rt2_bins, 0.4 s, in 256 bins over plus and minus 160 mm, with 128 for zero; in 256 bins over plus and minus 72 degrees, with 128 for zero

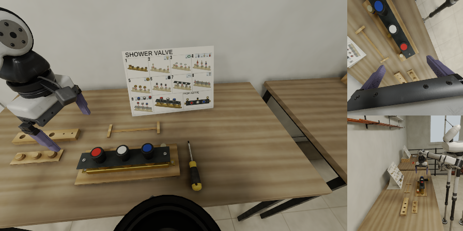R 516 230 253, 0 0 -100, -95 32 0, 110. Base. Head -6 47. Camera 249 -8 554, 68 -7 -73, -10 -100 0

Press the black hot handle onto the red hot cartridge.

0 128 129 134 128 128 128 0 128 128 128 128 128
